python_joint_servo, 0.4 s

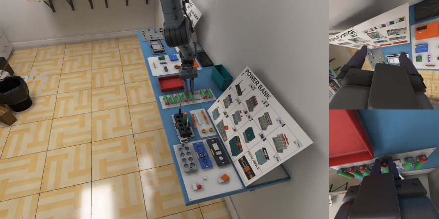R joints 9 16 -71 65 -18 -77 -7, 227 -171 844, 1 -45 -89, 100 2 0, 25. L joints -24 29 -12 125 5 -90 -8, 325 329 1114, 20 30 -93, -41 -84 -35, 94. Torso joints 757. Base. Camera -84 -1002 1622, 14 67 -73, 98 -20 0
right.servo_j([0.164, 0.288, -1.234, 1.130, -0.309, -1.340, -0.122])
right.gripper.move(0.025)
left.servo_j([-0.415, 0.505, -0.203, 2.182, 0.093, -1.572, -0.131])
left.gripper.move(0.094)
torso.move(0.757)
base.move(0.000, 0.000, 0.000)

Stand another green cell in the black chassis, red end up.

right.servo_j([0.164, 0.288, -1.234, 1.131, -0.309, -1.340, -0.122])
right.gripper.move(0.000)
